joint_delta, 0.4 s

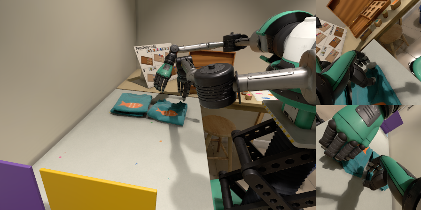R joints 73 67 -76 87 115 -60 -80, 526 -295 89, 18 -1 -98, 10 100 0, 34, tips 15 22 125, 21 71 125, 4 72 125, -12 72 121, -27 74 109. L joints 78 -7 -87 70 81 -58 -22, 395 -247 76, 0 8 -100, 10 99 8, 52, tips 15 -13 124, 21 -80 125, 4 -81 125, -12 -81 121, -27 -83 109. Torso joints 235. Base. Camera 382 564 438, 17 -87 -47, -98 -22 5

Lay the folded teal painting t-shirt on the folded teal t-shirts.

R500498500499500499498502t500498500i500502500m500503500r500503500l500503500 L501494497496495500506499t500500500i500500500m500500500r500500500l500500500 B500500500
